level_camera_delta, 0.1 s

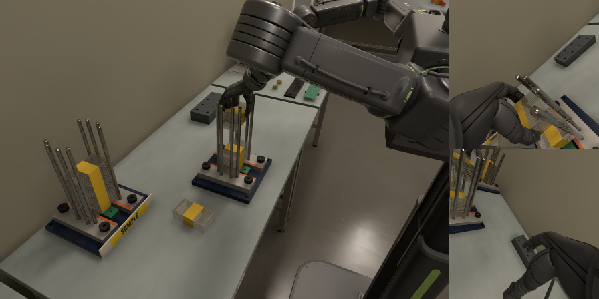R 172 445 1068, 0 100 0, -100 0 2, 77, tips 13 -6 105, 20 84 105, 6 83 105, -9 34 55, -18 33 50. L 38 456 778, 0 100 0, 91 0 -42, 50, tips 12 -7 105, 20 -69 105, 5 -69 105, -8 -36 47, -18 -35 43. Base. Camera 691, 0 61 79, 100 -1 0

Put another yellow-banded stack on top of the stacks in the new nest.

R500500500500500500499t500500500i500499500m500499500r500500500l500500500 L500519501500500500485t502479498i499510499m499510498r500500500l500500500
